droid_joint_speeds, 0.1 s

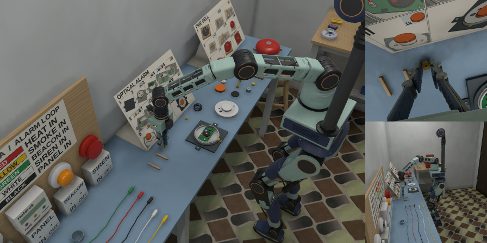R joints -47 70 -5 48 5 62 38, 505 481 828, 0 0 -100, 9 -100 0, 19. Torso joints 380. Base. Camera -217 1255 2046, 43 -55 -71, -79 -61 -1

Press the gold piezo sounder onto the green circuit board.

[-0.01, -0.09, 0.00, 0.01, -0.01, 0.09, 0.01, 0.92, 0.000, 0.000, 0.000, 0.00]
